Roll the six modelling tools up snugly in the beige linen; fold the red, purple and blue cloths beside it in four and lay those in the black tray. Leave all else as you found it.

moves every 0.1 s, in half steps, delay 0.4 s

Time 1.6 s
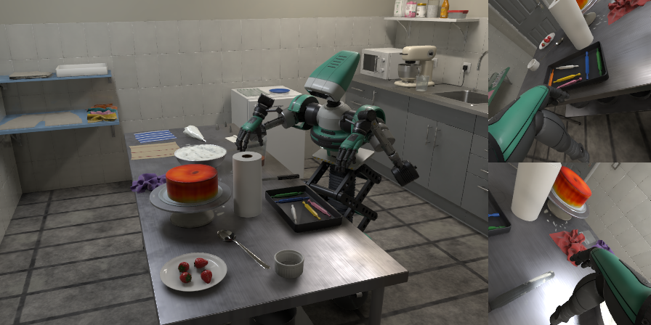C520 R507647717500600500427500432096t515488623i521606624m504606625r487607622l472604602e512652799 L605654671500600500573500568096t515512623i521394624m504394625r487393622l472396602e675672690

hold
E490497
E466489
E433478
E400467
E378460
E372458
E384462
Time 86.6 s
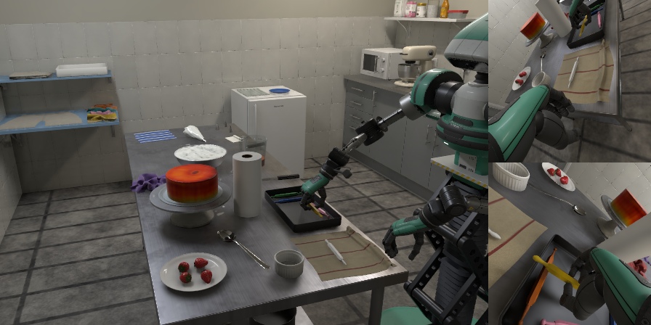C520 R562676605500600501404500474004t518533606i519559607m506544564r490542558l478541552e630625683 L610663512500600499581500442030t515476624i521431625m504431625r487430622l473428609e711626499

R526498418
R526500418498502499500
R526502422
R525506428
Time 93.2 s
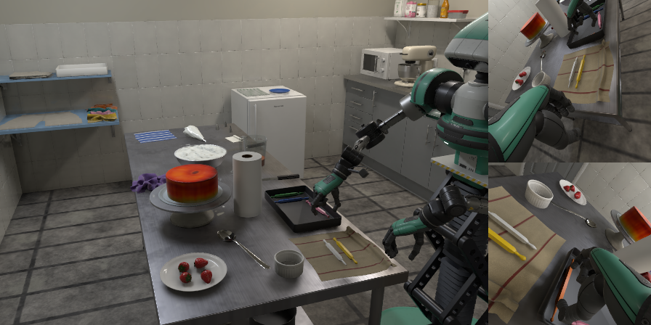C520 R570671601500600500406500465041t515509617i515586618m507544574r490540566l479539559e632624688 L610663512499600500581500442030t515476624i521431625m504431625r487430622l473428609e711626499

R487512555500496500500
R493514536
R497508518
hold
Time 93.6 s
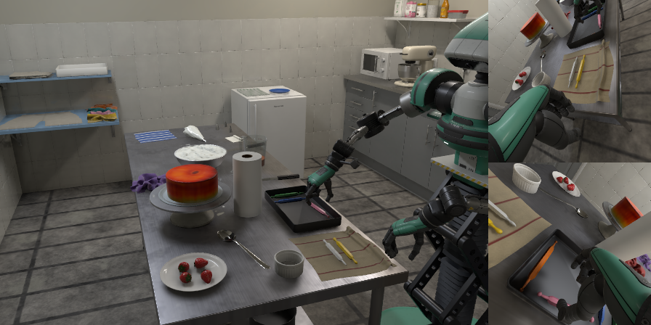C520 R567671620500600501408500462041t515509617i515586618m507544574r490540566l479539559e636617702 L610663512499600500581500442030t515476624i521431625m504431625r487430622l473428609e711626499

R500500500
hold
Rt500498503i500503504
R496502499t500494507i500508507
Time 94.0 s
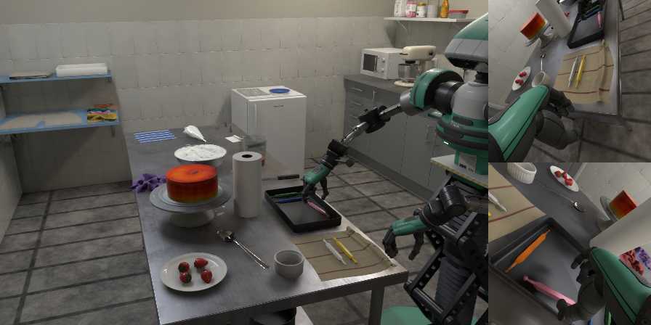C520 R566674626500600501408500461041t515509617i515586618m507544574r490540566l479539559e638615705 L610663512499600499581500442030t515476624i521431625m504431625r487430622l473428609e711626499

R489504496500498500500t500488507i500513506
R483508493498494499500t500488504
R480510492498494499500t501492501i500506500
R481508492500496500500t501495500
R487506494500496500500t501498500
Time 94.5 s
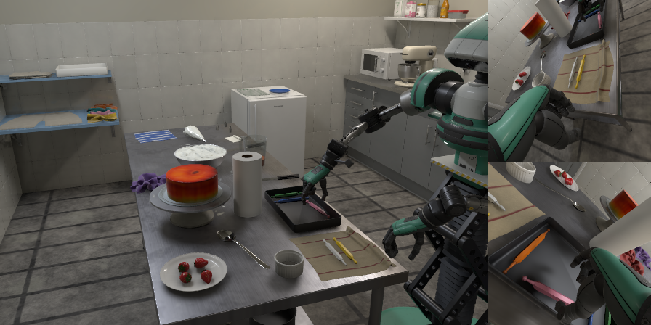C520 R565674626500600501408500460053t515501623i514595625m507544574r490540566l479539559e638615704 L610663512499600499581500442030t515476624i521431625m504431625r487430622l473428609e711626499

R492504498t499501500
Rt499503501i501501500
hold
R500500500
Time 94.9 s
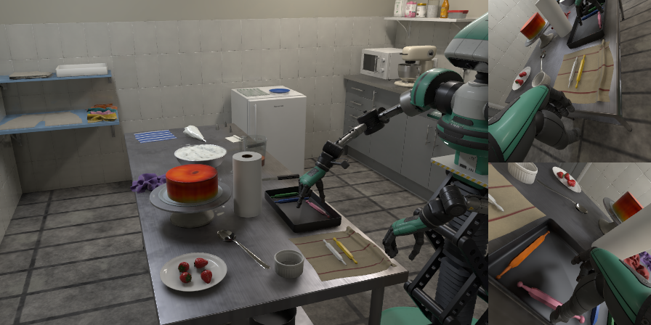C520 R561676624501600500410501457068t516489623i514601625m507544574r490540566l479539559e636616701 L610663512499600499581500442030t515476624i521431625m504431625r487430622l473428609e711626499

hold
R498504499
R497508501
R497512501
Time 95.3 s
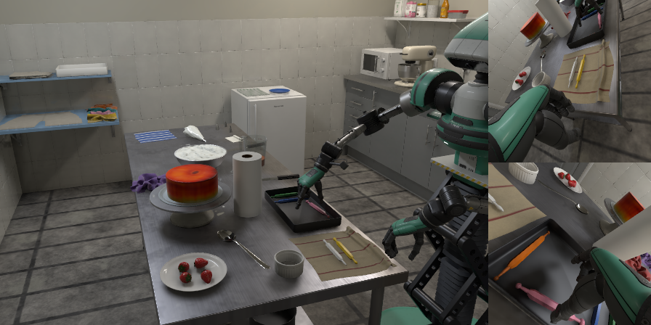C520 R561676624500600500410500456066t515492624i515602625m507544574r490540566l479539559e636617701 L610663512499600499581500442030t515476624i521431625m504431625r487430622l473428609e711626499

R497512501
R497512501
R498512499
R498512499
R500512500
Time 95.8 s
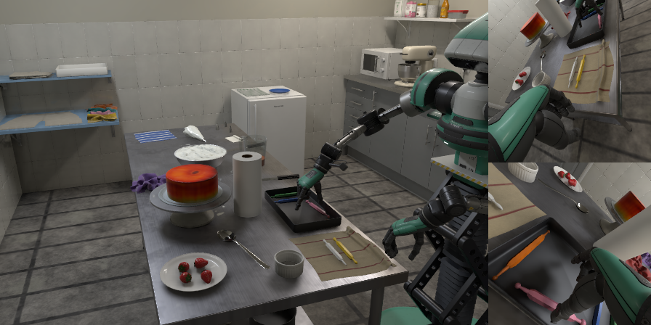C520 R560678625500600500410500456066t515492624i515602625m507544574r490540566l479539559e636617701 L610663512499600499581500442030t515476624i521431625m504431625r487430622l473428609e711626499

R500512500
R500510500
hold
hold
